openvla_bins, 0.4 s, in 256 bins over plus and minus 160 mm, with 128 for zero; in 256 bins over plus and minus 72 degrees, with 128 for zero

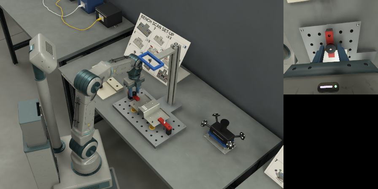R -43 -11 2012, -2 71 70, 79 -42 45, 37. Base. Camera 1504, 2 -71 -70

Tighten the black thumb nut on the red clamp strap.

128 128 128 128 128 128 1 128 128 128
